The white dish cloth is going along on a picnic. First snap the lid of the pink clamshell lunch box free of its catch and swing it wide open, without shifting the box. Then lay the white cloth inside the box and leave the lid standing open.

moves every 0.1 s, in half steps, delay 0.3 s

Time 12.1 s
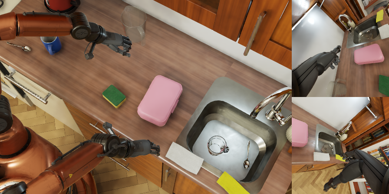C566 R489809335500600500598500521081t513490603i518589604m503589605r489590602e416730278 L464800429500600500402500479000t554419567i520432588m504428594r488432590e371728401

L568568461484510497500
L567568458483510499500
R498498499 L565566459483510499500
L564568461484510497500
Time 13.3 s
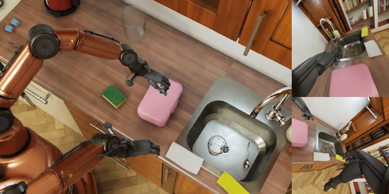C566 R489809335500600500598500521081t513490603i518589604m503589605r489590602e416730278 L501840404499595469400499500000t554420567i520433588m504429593r488434589e410761415

L555580475
L539558482
L515524491
L502502501
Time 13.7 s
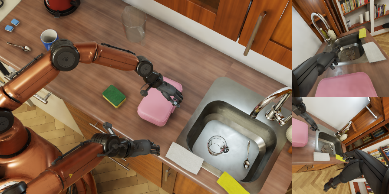C566 R489809335500600500598500521081t513490603i518589604m503589605r489590602e416730278 L515856397498593462400499505000t554420567i520433588m504429593r488434589e422780412

hold
hold
L499522502
L498558505
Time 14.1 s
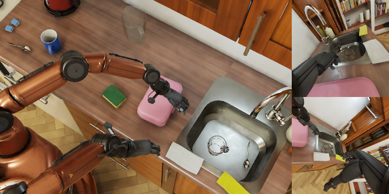C566 R489809335500600500598500521081t513490603i518589604m503589605r489590602e416730278 L520863395498593462400500504000t554420567i520433588m504429593r488434589e427789409

L494572508
L490562507
L491542505
L495516502
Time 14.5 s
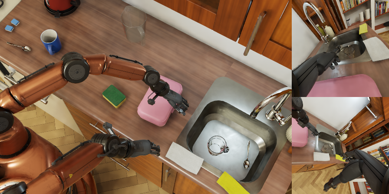C566 R489809335500600500598500521081t513490603i518589604m503589605r489590602e416730278 L519870396498593463400500504000t554420567i520433588m504429593r488434589e427794409

hold
L500498500
hold
hold
